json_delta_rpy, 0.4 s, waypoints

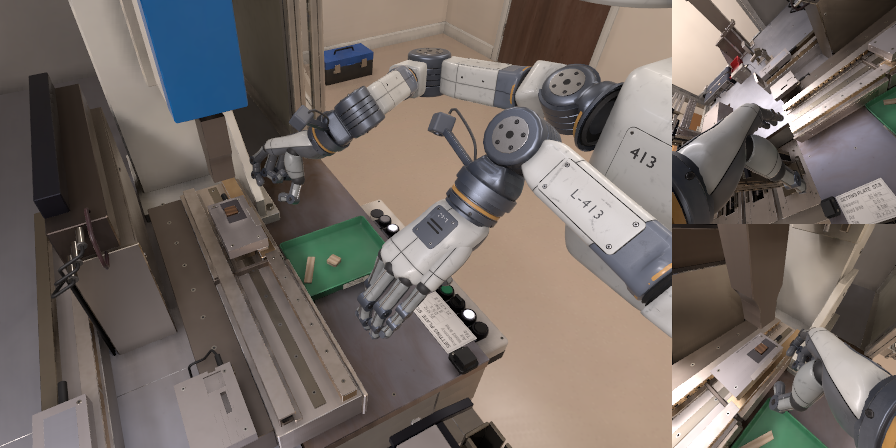R 498 -382 123, 46 12 -88, 32 -95 4, 28, tips 16 17 107, 16 76 108, 6 43 74, -10 40 66, -21 39 59. L 440 -49 186, 0 0 -100, -100 0 0, 96, tips 15 12 123, 21 -106 124, 4 -106 125, -13 -107 122, -28 -104 102. Camera 671 225 632, -32 -65 -68, -89 45 -1

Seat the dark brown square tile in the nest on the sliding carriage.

{"right": {"position": {"x": -37.0, "y": 15.8, "z": 12.8}, "rotation": {"roll": 0.1, "pitch": 0.3, "yaw": 9.7}, "grip": 0.30, "thumb": {"thumb_x": 0.1, "thumb_y": 0.1, "thumb_z": 0.0}, "middle": {"middle_x": 0.0, "middle_y": 0.0, "middle_z": 0.1}, "ring": {"ring_x": -0.1, "ring_y": -0.3, "ring_z": -0.8}, "little": {"little_x": 0.2, "little_y": 0.2, "little_z": 0.7}}}
